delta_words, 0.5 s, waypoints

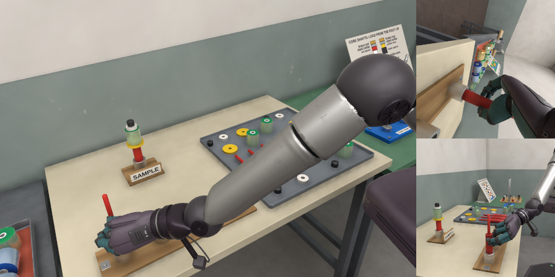R -243 524 469, -60 40 69, -75 1 -66, 22, tips 16 28 124, 24 65 125, 7 65 125, -10 43 56, -22 42 51. Base. Camera 628, -4 53 84, 100 7 0

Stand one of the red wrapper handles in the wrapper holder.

R right 2 down 15 near 2 tipaway 1 tipleft 1 close 15t502523492i499488496m499489496r500500500l501499501 B500500500
